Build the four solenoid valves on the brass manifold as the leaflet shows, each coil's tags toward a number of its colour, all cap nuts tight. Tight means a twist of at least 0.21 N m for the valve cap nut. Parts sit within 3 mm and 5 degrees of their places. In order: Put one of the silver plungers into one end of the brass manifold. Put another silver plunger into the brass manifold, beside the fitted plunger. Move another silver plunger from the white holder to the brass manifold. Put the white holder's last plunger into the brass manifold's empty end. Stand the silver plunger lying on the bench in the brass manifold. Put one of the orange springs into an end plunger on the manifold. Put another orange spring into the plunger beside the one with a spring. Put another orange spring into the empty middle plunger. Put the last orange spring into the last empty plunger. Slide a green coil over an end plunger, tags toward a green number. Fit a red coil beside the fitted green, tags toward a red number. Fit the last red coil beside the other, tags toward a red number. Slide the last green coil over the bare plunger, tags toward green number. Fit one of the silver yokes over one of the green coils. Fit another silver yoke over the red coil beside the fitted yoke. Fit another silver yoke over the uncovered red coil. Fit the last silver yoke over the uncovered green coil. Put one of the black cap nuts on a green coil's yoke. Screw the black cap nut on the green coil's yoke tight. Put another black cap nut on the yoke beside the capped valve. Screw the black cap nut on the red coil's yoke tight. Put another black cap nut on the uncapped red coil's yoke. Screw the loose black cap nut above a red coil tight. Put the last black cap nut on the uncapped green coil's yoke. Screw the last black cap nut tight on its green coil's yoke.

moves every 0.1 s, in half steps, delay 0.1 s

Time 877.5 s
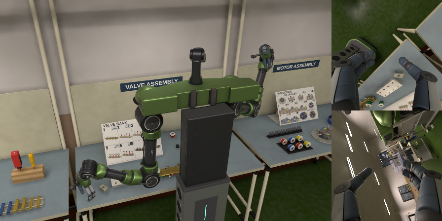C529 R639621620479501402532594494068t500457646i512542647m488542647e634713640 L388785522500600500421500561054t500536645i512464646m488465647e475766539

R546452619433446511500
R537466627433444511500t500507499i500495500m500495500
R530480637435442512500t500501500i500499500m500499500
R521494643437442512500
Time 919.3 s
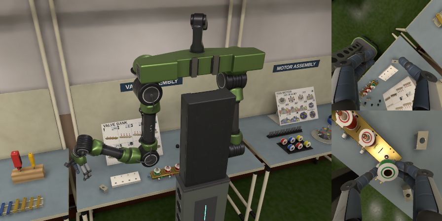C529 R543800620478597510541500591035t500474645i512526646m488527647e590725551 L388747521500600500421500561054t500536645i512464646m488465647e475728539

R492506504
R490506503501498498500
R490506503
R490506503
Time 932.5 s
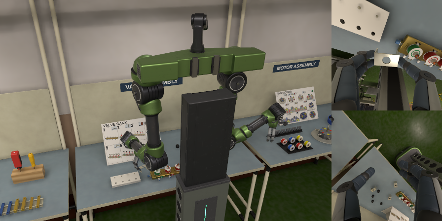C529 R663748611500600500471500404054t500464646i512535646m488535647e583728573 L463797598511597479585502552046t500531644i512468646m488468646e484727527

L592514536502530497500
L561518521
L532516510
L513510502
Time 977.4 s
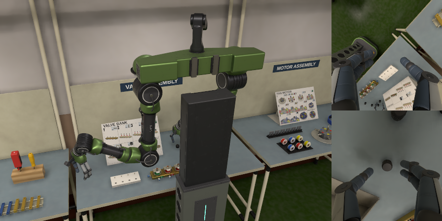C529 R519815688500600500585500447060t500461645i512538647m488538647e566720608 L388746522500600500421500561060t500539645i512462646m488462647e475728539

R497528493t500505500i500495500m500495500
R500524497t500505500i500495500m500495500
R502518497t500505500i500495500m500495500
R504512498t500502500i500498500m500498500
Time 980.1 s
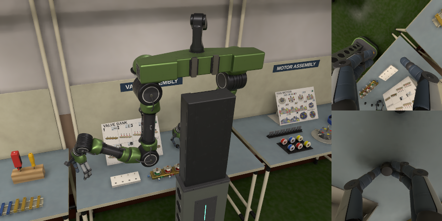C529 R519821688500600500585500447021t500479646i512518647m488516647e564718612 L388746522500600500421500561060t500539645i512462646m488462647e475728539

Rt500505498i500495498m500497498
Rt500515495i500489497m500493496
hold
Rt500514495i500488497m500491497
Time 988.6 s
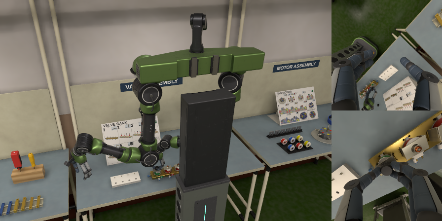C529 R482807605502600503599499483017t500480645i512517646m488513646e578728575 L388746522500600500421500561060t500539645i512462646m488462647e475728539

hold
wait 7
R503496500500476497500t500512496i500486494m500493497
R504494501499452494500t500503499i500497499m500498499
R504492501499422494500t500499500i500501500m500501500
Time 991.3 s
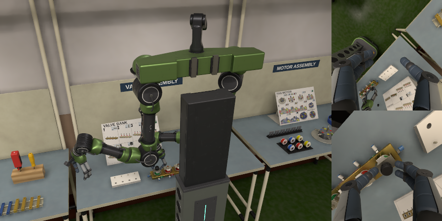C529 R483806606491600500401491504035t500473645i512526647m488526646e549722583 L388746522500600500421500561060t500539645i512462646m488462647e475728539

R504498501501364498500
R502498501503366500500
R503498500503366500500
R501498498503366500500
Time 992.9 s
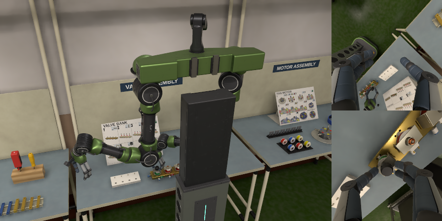C529 R482807606508600497590492457035t500473645i512526647m488526646e574728576 L388746522500600500421500561060t500539645i512462646m488462647e475728539

hold
hold
Rt500504500i500494500m500495500
hold
Rt500504500i500494500m500495500
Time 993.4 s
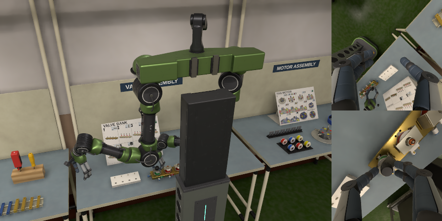C529 R482807606508600496590492457029t500476645i512522647m488523647e574728576 L388746522500600500421500561060t500539645i512462646m488462647e475728539

Rt500504500i500494500m500495500
Rt500504500i500494500m500495500
Rt500504500i500494500m500495500
Rt500499500i500499499m500495500
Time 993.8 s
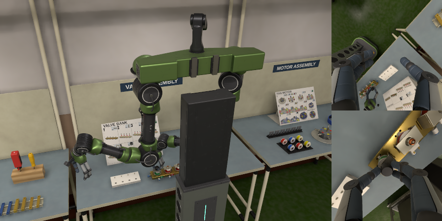C529 R482807606508600496590492457021t500479646i512517648m488518647e574728576 L388746522500600500421500561060t500539645i512462646m488462647e475728539

Rt500501500i500497499m500499500
Rt500507498i500493498m500496499
Rt500512496i500490497m500493497
R503500500500508500500t500512496
R503500500500526500500t500512496i500490496m500492497
R504498501500554500500
R506498499500584500500
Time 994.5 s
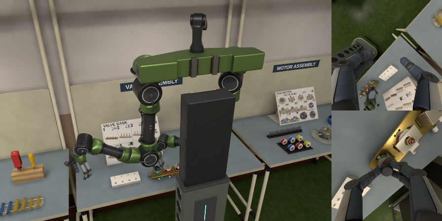C529 R482807606507600495586491449019t500480645i512516647m488516646e573728576 L388746522500600500421500561060t500539645i512462646m488462647e475728539

R506500499500608500500i500490497
R504500501500624500500t500513496m500492497
R506500502503632500500t500514495i500489496
R507500500503636500500m500491497
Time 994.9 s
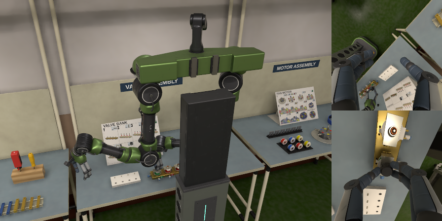C529 R482807606503600491537491408019t500480645i512516647m488516646e568727577 L388746522500600500421500561060t500539645i512462646m488462647e475728539

R506500499501636498500
R506500499501636498500
R506500499501636498500
R506500499500636500500
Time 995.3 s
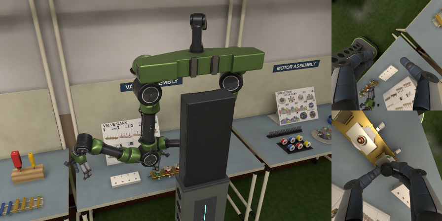C529 R482807606495600492456491411018t500480645i512516647m488516646e557725578 L388746522500600500421500561060t500539645i512462646m488462647e475728539

R506500499498636499500
R505500496498636499500
R505500496498636499500
R504500498498636499500
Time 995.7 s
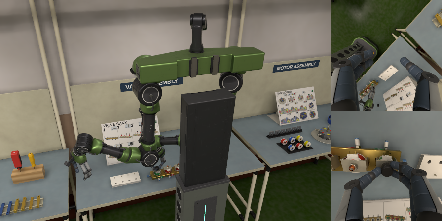C529 R483807606491600497408491463018t500480645i512516647m488516646e551723581 L388746522500600500421500561060t500539645i512462646m488462647e475728539

R502500497498634499500
R502500497498634499500
R502500497500636500500
R502500497500636500500
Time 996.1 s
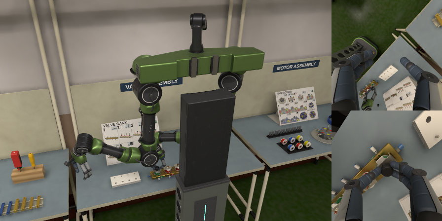C529 R483807606492600504410491543018t500480645i512516647m488516647e549721585 L388746522500600500421500561060t500539645i512462646m488462647e475728539

R501500498499636502500
R501500498499636502500
R501500498499638502500
R503500500499638502500
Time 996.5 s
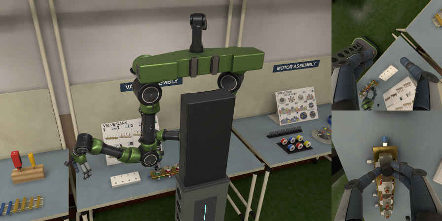C529 R482807605498600509472491595018t500481645i512516647m488516647e555723585 L388746522500600500421500561060t500539645i512462646m488462647e475728539

R503500500500636503500
R502500501500636503500
R502500501500636503500
R502500501502638504500
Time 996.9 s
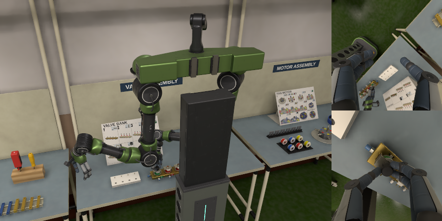C529 R482807605506600507552491585018t500481645i512516647m488516647e564726582 L388746522500600500421500561060t500539645i512462646m488462647e475728539

R503500502503636502500
R503500502503628502500
R503500502503618502500
R502500501502586504500
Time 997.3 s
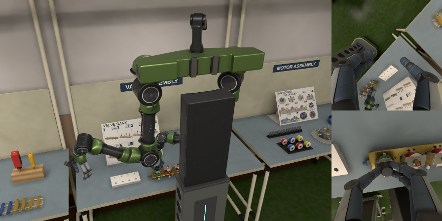C529 R482807606510600501598490519018t500480645i512515647m488516646e572728578 L388746522500600500421500561060t500539645i512462646m488462647e475728539

R502500501502548504500
R503498500503518502500
hold
hold
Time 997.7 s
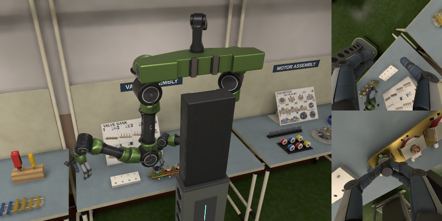C529 R482807606508600497598491481018t500480645i512515647m488516646e574728576 L388746522500600500421500561060t500539645i512462646m488462647e475728539

R503498500503476500500t500511497i500491497
R503498500503450500500t500505499i500496499m500496499
R503496500502418501500t500499500i500501500m500501500
R504496498502396501500t500499500i500502500m500502500
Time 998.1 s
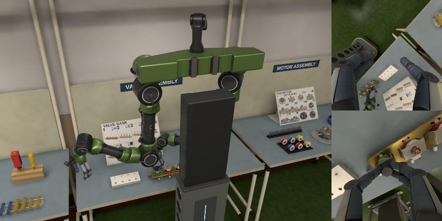C529 R482807606509600499599491492019t500479645i512516647m488515646e573728577 L388746522500600500421500561060t500539645i512462646m488462647e475728539

R504496498502378501500t500498500i500503500m500504500
R501496498499370502500t500497500i500504500m500505500
R501496498499366502500t500495500i500508500m500508500
R500496500499364502500t500494500
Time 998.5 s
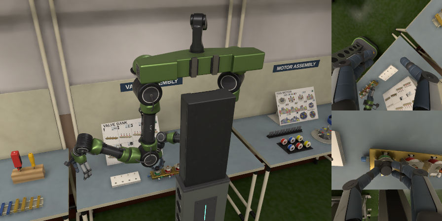C529 R483807605508600506581490557026t500476645i512519647m488519647e569727579 L388746522500600500421500561060t500539645i512462646m488462647e475728539

R501496498500364500500t500498500m500505500
R502496501498364499500t500501500
R503498500500364497500
R504498501500364497500
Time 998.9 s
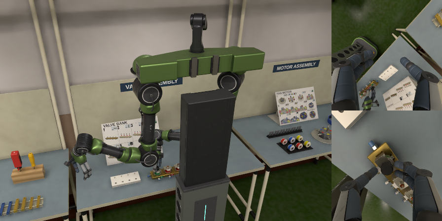C529 R483806605500600509512491599036t500472646i512525647m488525647e560725583 L388746522500600500421500561060t500539645i512462646m488462647e475728539

R504498501501364498500
R504498501501366498500
R504498501501366498500
R504498501501366498500
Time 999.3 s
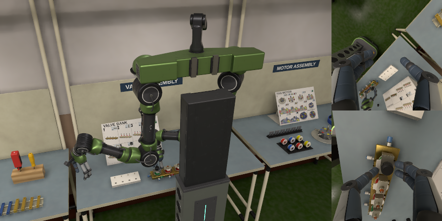C529 R483806606494600507435491575035t500473646i512526647m488526647e552722585 L388746522500600500421500561060t500539645i512462646m488462647e475728539

R502498501501364498500
R502498501501364498500
R502500501501364498500
R503500500501364498500
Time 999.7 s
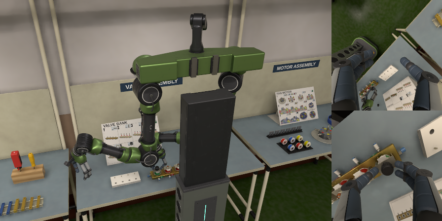C529 R483806606490600500400490503035t500473646i512526647m488526647e549722583 L388746522500600500421500561060t500539645i512462646m488462647e475728539

R503498500501364498500
R503498500501364498500
R500498500503366500500
R501498498502366501500
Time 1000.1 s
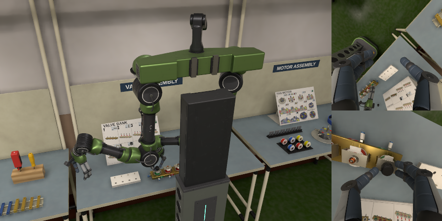C529 R483806606494600493431491428035t500473646i512526647m488526647e555724579 L388746522500600500421500561060t500539645i512462646m488462647e475728539

R501500498502366501500
R501500498502364501500
R501498498502364501500
R501498498500366503500
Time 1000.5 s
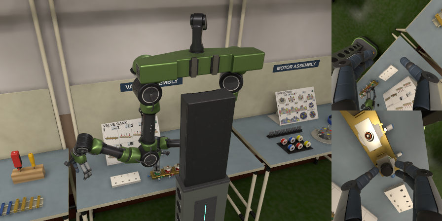C529 R483806606501600491507491401035t500473646i512526647m488526647e565727577 L388746522500600500421500561060t500539645i512462646m488462647e475728539

R500500497500372503500
R498504499500378503500
R500504500500402503500
R499500502499442504500
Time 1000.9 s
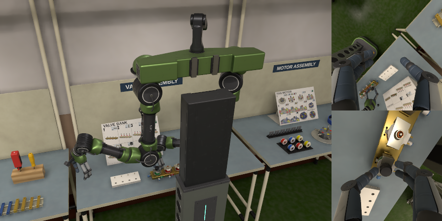C529 R483807606508600495576491436035t500473646i512526647m488526647e572728576 L388746522500600500421500561060t500539645i512462646m488462647e475728539

hold
R503500500499494502500
hold
hold
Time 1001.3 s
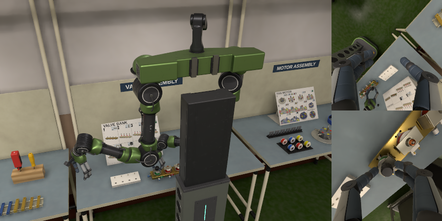C529 R482807606507600497590492457035t500473646i512526647m488526647e574728576 L388746522500600500421500561060t500539645i512462646m488462647e475728539

Rt500505500i500494499m500495500
hold
Rt500505500i500494500m500495500
Rt500505500i500495500m500495500
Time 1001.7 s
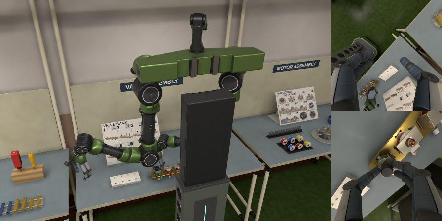C529 R482807606507600497590492457027t500477646i512521646m488522647e574728576 L388746522500600500421500561060t500539645i512462646m488462647e475728539

Rt500505500i500495500m500495500
Rt500499500i500495500m500495500
Rt500499500i500498500m500495500
Rt500506498i500497499m500497499
Rt500513496i500495498m500495498
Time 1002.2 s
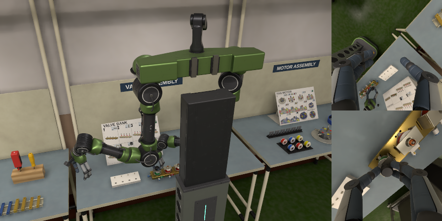C529 R482807606507600497590492457022t500478646i512517647m488517647e574728576 L388746522500600500421500561060t500539645i512462646m488462647e475728539

Ri500494498
R501500498500508500500m500494498
R504498498500528500500i500494497m500493497
R504498498500556500500i500493497
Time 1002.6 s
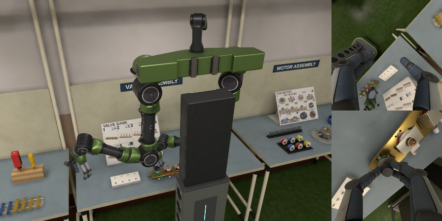C529 R482807606507600496589492454019t500481645i512516647m488517647e574728576 L388746522500600500421500561060t500539645i512462646m488462647e475728539

R504500498500586500500t500512496i500492497m500492497
R504500498500610500500t500514495i500492497m500491497
R504498498500626500500
R504498498500634500500
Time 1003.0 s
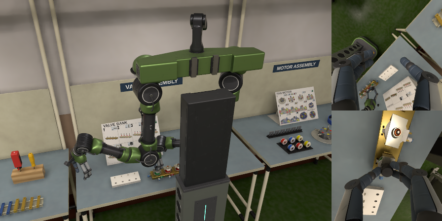C529 R482807606504600492545491411019t500480645i512516646m488517646e569727576 L388746522500600500421500561060t500539645i512462646m488462647e475728539

R505498496501636498500
R504498498501636498500
R504498498501638498500
R504498498501638498500
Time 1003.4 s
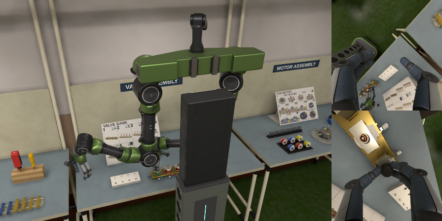C529 R483807606497600491474491404018t500481645i512516646m488517646e562726577 L388746522500600500421500561060t500539645i512462646m488462647e475728539

R505498496501638498500
R502498497500636497500
R502498497498636499500
R502498497498636499500
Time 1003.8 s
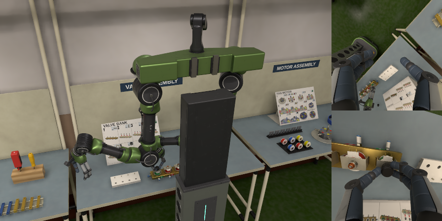C529 R483807606492600497411491455018t500481645i512516646m488517646e553723580 L388746522500600500421500561060t500539645i512462646m488462647e475728539

R502498497498636499500
R502498497498636499500
R501498498497636500500
R501498498497636500500
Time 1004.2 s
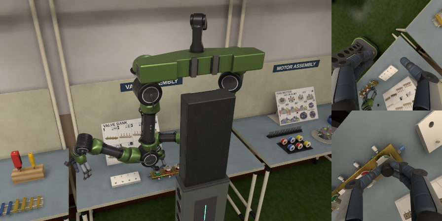C529 R483807605492600504407491535018t500481645i512516646m488517646e548721584 L388746522500600500421500561060t500539645i512462646m488462647e475728539

R501498498497638500500
R501498498499638502500
R501498498499638502500
R500498500499636502500
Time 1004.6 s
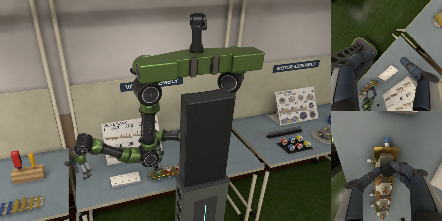C529 R482807605497600509464491593018t500481645i512516646m488517646e553723585 L388746522500600500421500561060t500539645i512462646m488462647e475728539

R500498500499636502500
R502498501499636502500
R502498501500638503500
R502498501500638503500
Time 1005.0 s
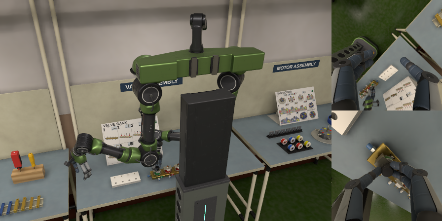C529 R482807605505600508544491589018t500481645i512516646m488517646e561725583 L388746522500600500421500561060t500539645i512462646m488462647e475728539

R504498501500638503500
R504498501500634503500
R504500501503628502500
R503500500503618502500
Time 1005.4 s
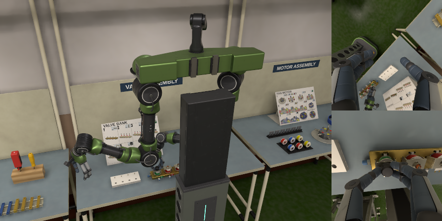C529 R482807606510600501596490527018t500481645i512516646m488517646e570727578 L388746522500600500421500561060t500539645i512462646m488462647e475728539

R503498500502584504500
R501498498502544504500
hold
hold
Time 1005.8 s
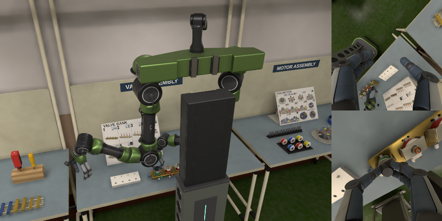C529 R482807606508600498598492481018t500481645i512516646m488517646e573728576 L388746522500600500421500561060t500539645i512462646m488462647e475728539

hold
R502498497500476500500t500510497i500493498
R505496496500450500500t500504499i500497499m500496499
R505496496500418500500t500499500i500501500m500501500
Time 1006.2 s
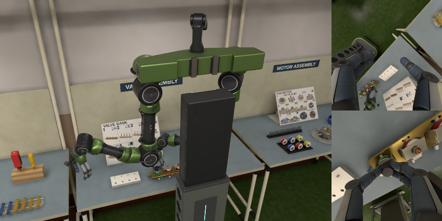C529 R482807606509600498599491488019t500481645i512517646m488517646e573728576 L388746522500600500421500561060t500539645i512462646m488462647e475728539

R503494495500396500500t500498500i500502500m500502500
R503494495502378501500t500498500i500503500m500504500
R502496497500370503500t500497500i500504500m500505500
R502498497499366502500t500495499i500506500m500506500
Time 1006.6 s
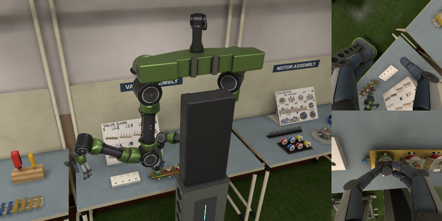C529 R482807605508600506581490557026t500477646i512520646m488521647e569727579 L388746522500600500421500561060t500539645i512462646m488462647e475728539

R501496498497364500500m500505500
R501496498498364499500t500498500i500504500
R502498501498364499500
R504498501498364499500
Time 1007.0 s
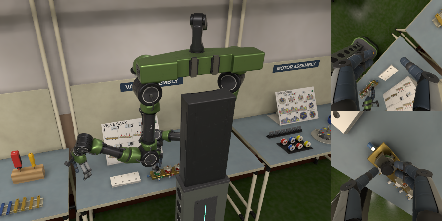C529 R482807605501600509512491599035t500473645i512525646m488525647e560725583 L388746522500600500421500561060t500539645i512462646m488462647e475728539

R504498501498364499500
R506498499501366498500
R503498500501366498500
R503498500501366498500
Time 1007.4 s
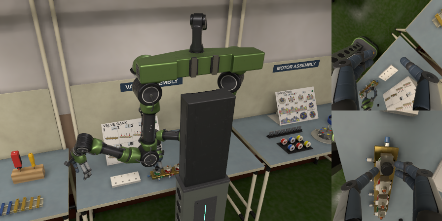C529 R483807605494600507443491582035t500473646i512525646m488525647e553723585 L388746522500600500421500561060t500539645i512462646m488462647e475728539

R503498500501364498500
R502498501501364498500
R502498501501364498500
R502498501501364498500
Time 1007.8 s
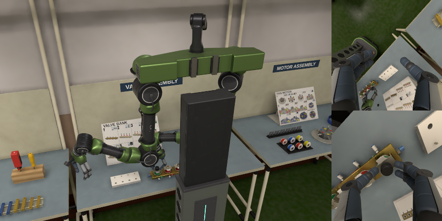C529 R482807606491600501401491513035t500473646i512525646m488525647e549722584 L388746522500600500421500561060t500539645i512462646m488462647e475728539

R503500500501364498500
R503500500501366498500
R503498500501366498500
R503498500502364501500
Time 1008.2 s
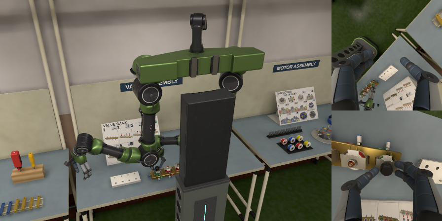C529 R482807606493600494424491436035t500473646i512525646m488525647e552723580 L388746522500600500421500561060t500539645i512462646m488462647e475728539

R503498500502364501500
R503498500502364501500
R501498498502366501500
R501500498502366501500
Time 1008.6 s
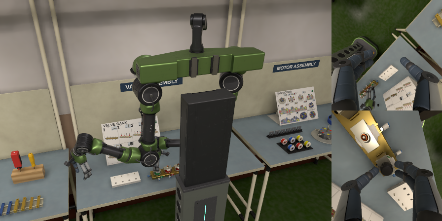C529 R482806606500600491497491400035t500473646i512525646m488525647e562726577 L388746522500600500421500561060t500539645i512462646m488462647e475728539

R501500498500366503500
R501502498500370503500
R501502498500378503500
R500502500500402503500
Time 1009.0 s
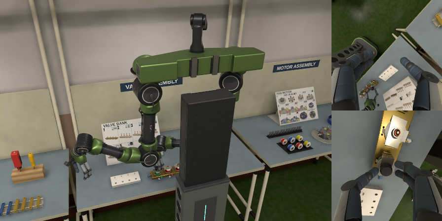C529 R483807606508600495576490436035t500473646i512525646m488525647e572728576 L388746522500600500421500561060t500539645i512462646m488462647e475728539

R497500500499442504500
R500500500
R503500500499494502500
hold
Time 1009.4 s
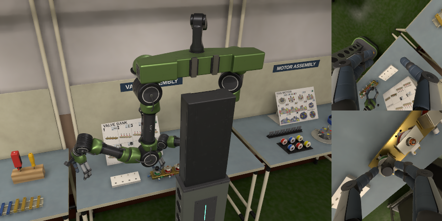C529 R482807606508600497590492457035t500473646i512525646m488525647e573728576 L388746522500600500421500561060t500539645i512462646m488462647e475728539

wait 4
R504500498
hold
hold
hold
Rt500505500i500495500m500495500
hold
